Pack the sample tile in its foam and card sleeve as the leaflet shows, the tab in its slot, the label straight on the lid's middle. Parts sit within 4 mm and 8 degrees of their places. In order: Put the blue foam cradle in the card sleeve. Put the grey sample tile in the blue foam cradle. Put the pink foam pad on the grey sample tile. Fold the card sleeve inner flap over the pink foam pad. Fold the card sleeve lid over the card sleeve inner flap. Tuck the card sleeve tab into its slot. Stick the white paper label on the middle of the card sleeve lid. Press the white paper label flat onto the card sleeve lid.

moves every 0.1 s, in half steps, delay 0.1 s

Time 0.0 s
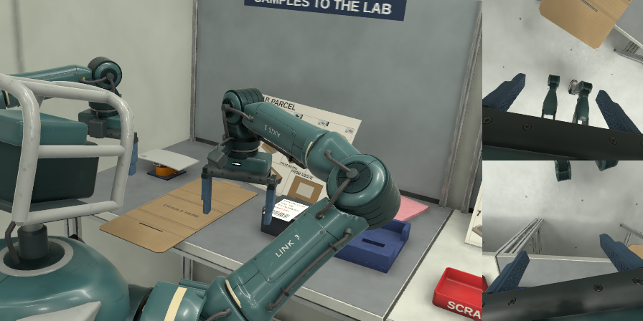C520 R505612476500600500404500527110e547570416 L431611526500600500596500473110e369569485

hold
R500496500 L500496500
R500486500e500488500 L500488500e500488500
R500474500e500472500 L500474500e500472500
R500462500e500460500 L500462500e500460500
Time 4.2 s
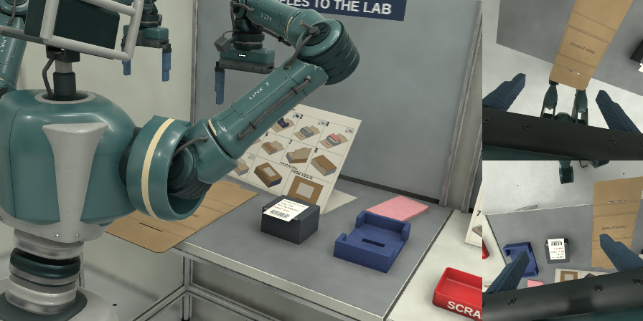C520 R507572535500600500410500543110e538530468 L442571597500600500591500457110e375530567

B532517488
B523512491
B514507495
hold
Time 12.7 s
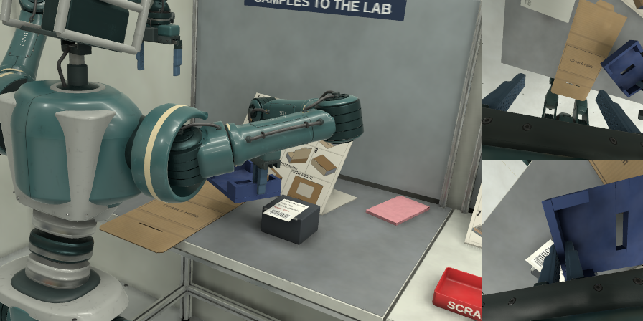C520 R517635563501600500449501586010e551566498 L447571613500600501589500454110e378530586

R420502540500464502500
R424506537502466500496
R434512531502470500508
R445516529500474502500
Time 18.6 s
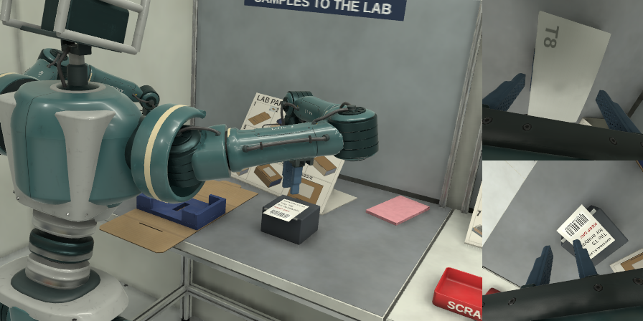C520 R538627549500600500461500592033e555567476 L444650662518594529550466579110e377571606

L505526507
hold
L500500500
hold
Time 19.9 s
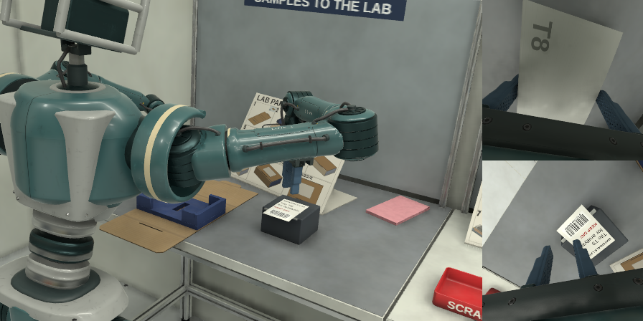C520 R538627549500600500461500592033e555567476 L446657666516596525551471581110e384578606

L498494498488500510500
L498492498488500508500
L497494497488500508500
L497494497488500508500
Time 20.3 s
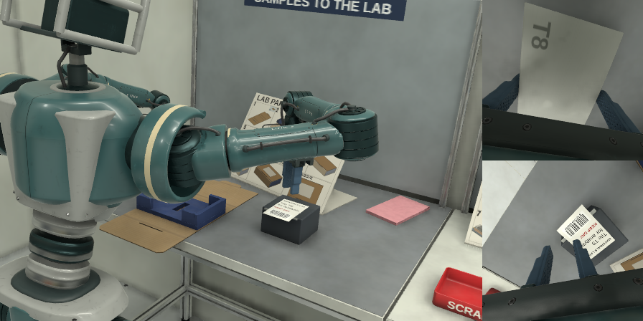C520 R538627549500600500461500592033e555567476 L445656665510598516553481583110e389580606

L500496498
L500498498498500502500
hold
L500500500
L500500502500500500460
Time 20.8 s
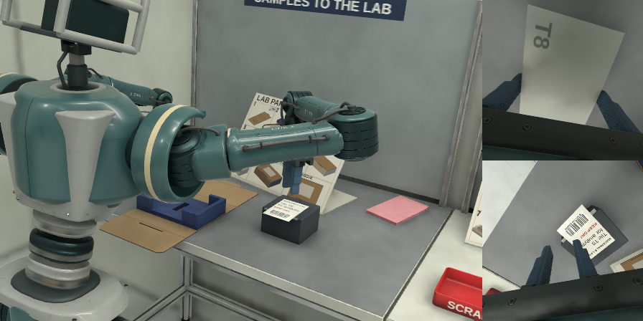C520 R538627549500600500461500592033e555567476 L445655665507599511553487584110e393581605

L500500500500500500460
L500500500500500500460
hold
hold
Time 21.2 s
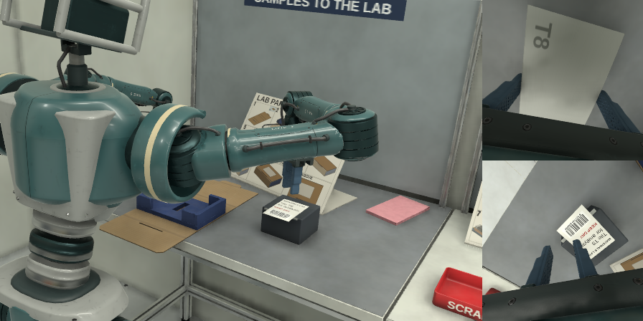C520 R538627549500600500461500592033e555567476 L445655665507599511553487584109e393581605

hold
L500492500
L500482500
L500470500
L500464500
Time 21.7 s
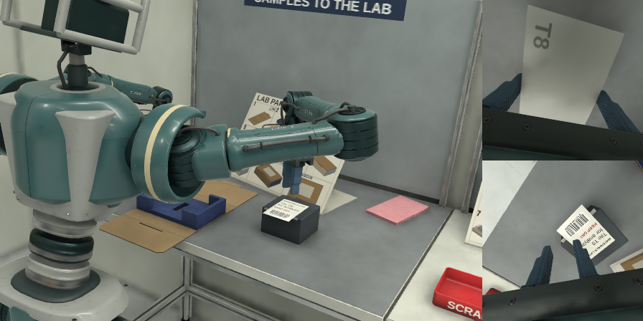C520 R538627549500600500461500592033e555567476 L445654665507599511553487584109e392580605

L500452500
L500446500
L500460500
hold
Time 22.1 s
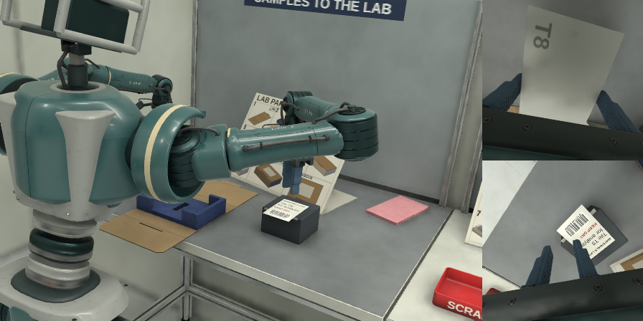C520 R538627549500600500461500592033e555567476 L445643665507599512553487584109e391575605

hold
hold
L507478479
L512458455
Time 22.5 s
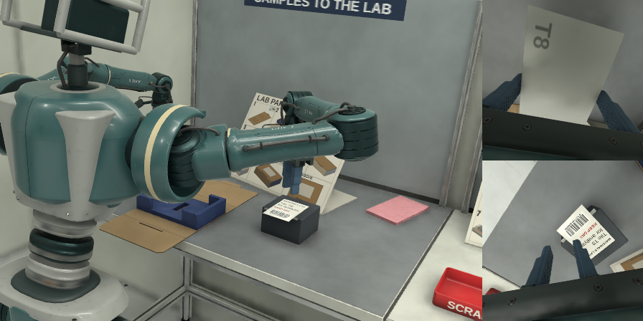C520 R538627549500600500461500592033e555567476 L445643665507599511553487584109e391574605

L516462436e470446496
L521484425e477458495
L525496413e481464494
L527498406e485470495
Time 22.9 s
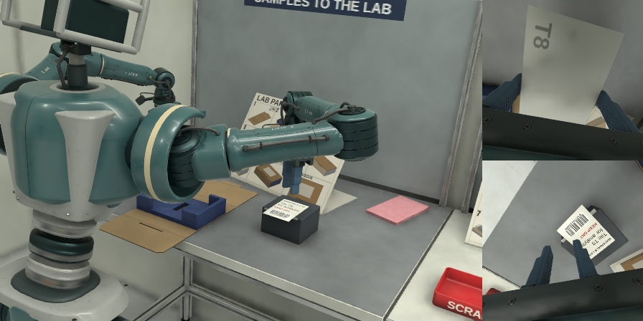C520 R538627549500600500461500592033e555567476 L449637650507599512553486584109e385565604

L526498401e491472494
L526500399e500474492
L528500402e508476492
L528498402e517472489
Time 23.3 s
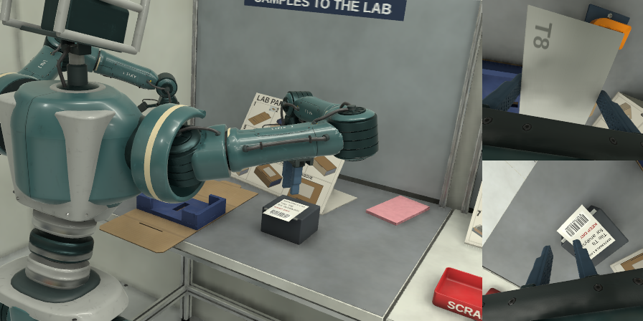C520 R538627549500600500461500592033e555567476 L455637629507599512553486584109e383559603

L528498402e521476490
L525500403e525480489
L524502409
L522506419
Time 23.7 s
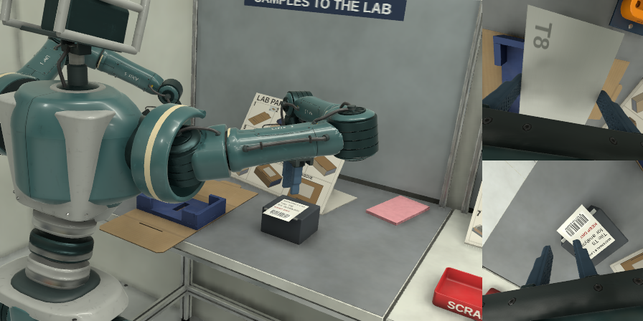C520 R538627549500600500461500592033e555567476 L461637609507599512553486584109e387554601

L519514431
L517522440
L512534455
L508546473
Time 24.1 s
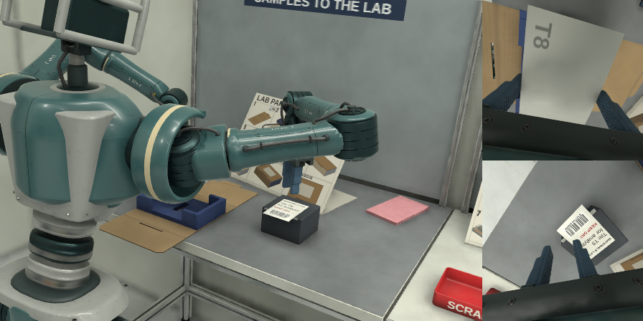C520 R538627549500600500461500592033e555567476 L465640595507599512553486584109e394552599

L503554488
L501554496
L500532500
hold
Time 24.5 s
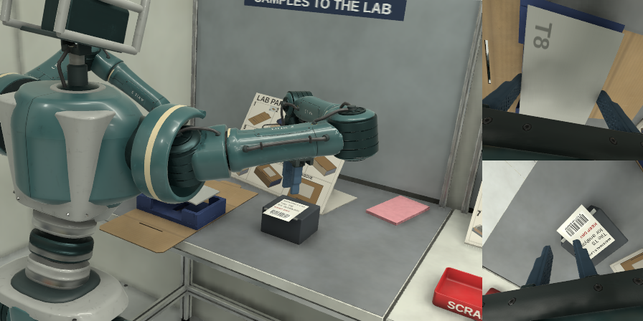C520 R538627549500600500461500592033e555567476 L465651592507599511553487584109e399557599

L500500500
hold
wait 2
L500508500500498500500e507498497
L502516502
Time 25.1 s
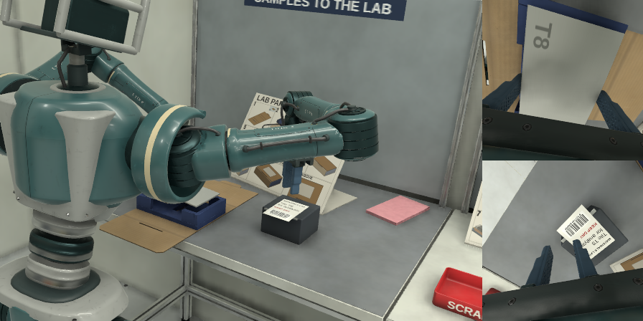C520 R538627549500600500461500592033e555567476 L465652592507599511553487584109e399558600

L502522500
L500524500
L500522500
L500520500
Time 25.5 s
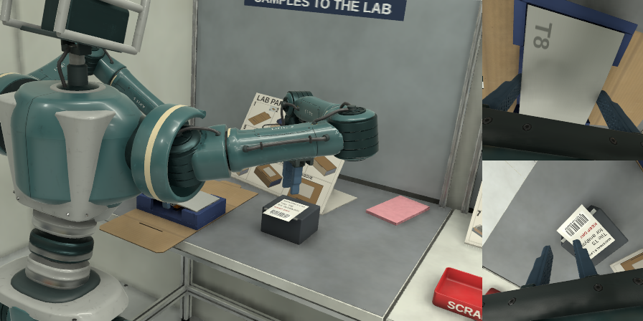C520 R538627549500600500461500592033e555567476 L465656593507599512553487584109e401560599

L500516500
L500510500
L500506500
hold
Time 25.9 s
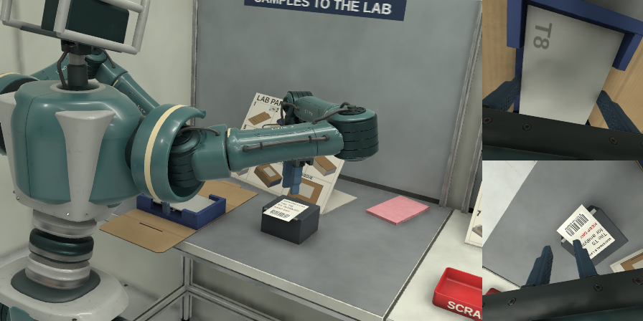C520 R538627549500600500461500592033e555567476 L466660593507599512552487584109e402562600

hold
hold
L500502500500500498510
hold
hold
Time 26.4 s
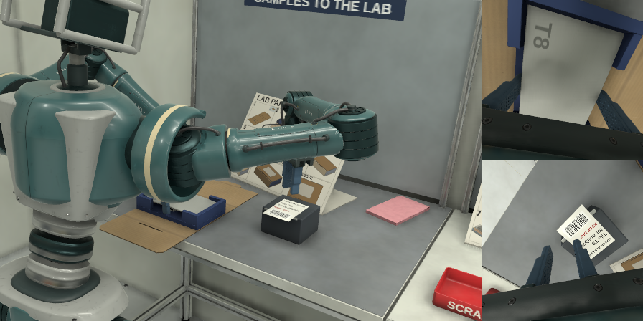C520 R538627549500600500461500592033e555567476 L466660593507599511553487584109e402563600

hold
hold
hold
L498488498
L498476498
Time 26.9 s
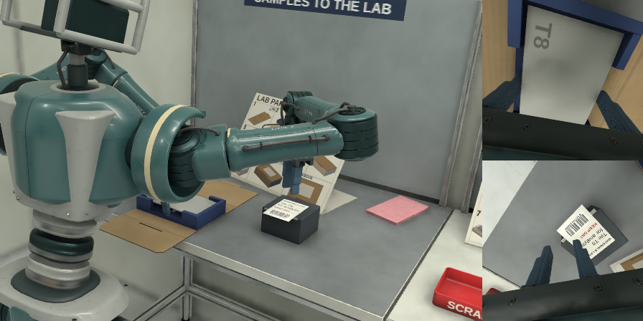C520 R538627549500600500461500592033e555567476 L466660593507599511553487584110e402563600

L498468498
L498466498
L497450495
L495432493
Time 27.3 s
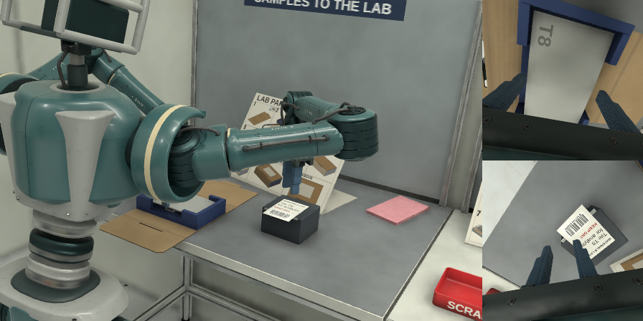C520 R538627549500600500461500592033e555567476 L465653592507599511552486584110e400559600

L495420495
L488420499500500502500e470454489
L466432507497500503500e452460494
L438450511495500503500e431474499
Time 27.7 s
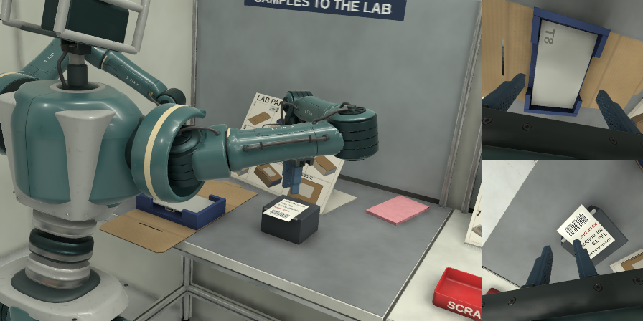C520 R538627549500600500461500592033e555567476 L463637591507599511552487584110e394550598

L411468515493500505500e405486504
L394478518493500505500e393494501
L387484520492502507500e384502495
L381486521492502507500e380510488
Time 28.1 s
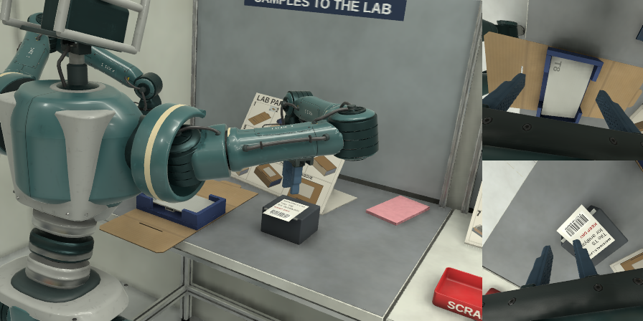C520 R538627549500600500461500592033e555567476 L443630594504600507553492584110e375546598

L381486521490500506500e377526483
L387488520490500506500e381542480
L428494513e428532484
Le475514494
